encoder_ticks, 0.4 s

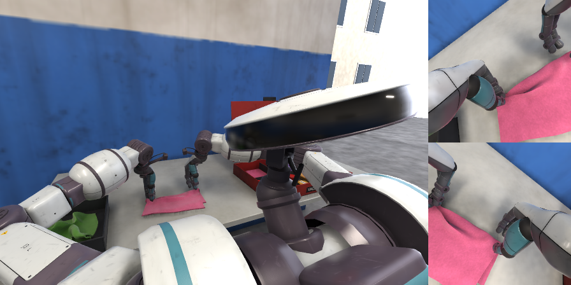R joints 124 35 -84 95 71 -80 57, 819 -58 864, -25 2 -97, 97 9 -24, 30, tips 21 33 153, 30 83 154, 6 83 155. L joints 114 43 -72 98 68 -84 49, 812 149 850, -26 -5 -96, -96 7 26, 0, tips 21 -43 154, 29 -56 152, 6 -63 155. Torso joints 277. Base. Camera -70 241 1361, 87 -40 -28, -41 -91 2
3457,2447,1093,3132,2853,1139,2695,30,21,33,153,30,83,154,6,83,155,3345,2536,1231,3159,2819,1097,2610,0,21,-43,154,29,-56,152,6,-63,155,277,0,0,2048

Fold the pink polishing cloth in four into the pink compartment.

3451,2506,1110,3232,2820,1197,2627,30,21,32,153,30,83,154,6,83,154,3344,2536,1230,3159,2817,1098,2610,0,23,-61,149,29,-51,150,6,-58,152,277,0,0,2048
